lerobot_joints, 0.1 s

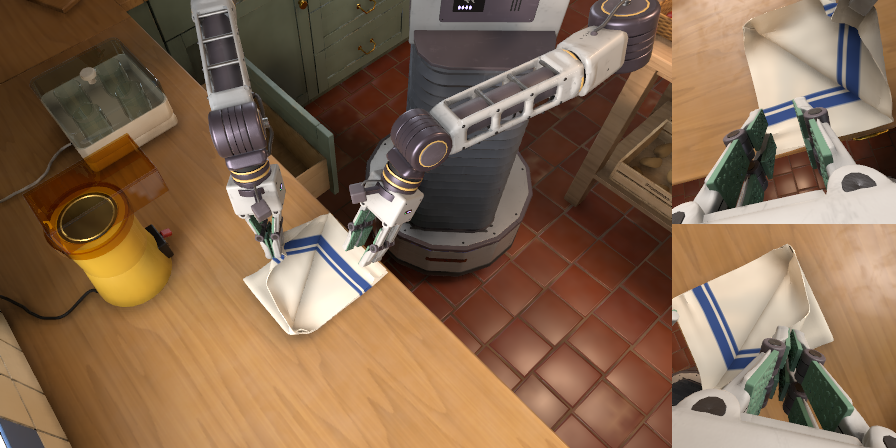R joints 120 56 -123 80 -71 66 14, 705 -405 91, 31 13 -94, 10 -99 -11, 2. L joints 100 -8 -101 53 -83 56 17, 698 -243 76, 36 -37 -86, -72 -70 0, 32. Torso joints 261. Camera 1157 -202 907, -52 -10 -85, -9 99 -6
{"right_j1.pos": 120.5, "right_j2.pos": 55.6, "right_j3.pos": -123.4, "right_j4.pos": 80.0, "right_j5.pos": -71.0, "right_j6.pos": 65.9, "right_j7.pos": 13.8, "right_grip.pos": 2, "left_j1.pos": 100.4, "left_j2.pos": -8.4, "left_j3.pos": -100.7, "left_j4.pos": 52.5, "left_j5.pos": -83.4, "left_j6.pos": 56.5, "left_j7.pos": 16.7, "left_grip.pos": 28, "t1.pos": 261.5}

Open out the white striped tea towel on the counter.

{"right_j1.pos": 120.5, "right_j2.pos": 55.6, "right_j3.pos": -123.4, "right_j4.pos": 80.0, "right_j5.pos": -70.9, "right_j6.pos": 65.9, "right_j7.pos": 13.8, "right_grip.pos": 0, "left_j1.pos": 99.2, "left_j2.pos": -9.4, "left_j3.pos": -101.2, "left_j4.pos": 51.2, "left_j5.pos": -83.8, "left_j6.pos": 55.7, "left_j7.pos": 16.3, "left_grip.pos": 28, "t1.pos": 261.4}
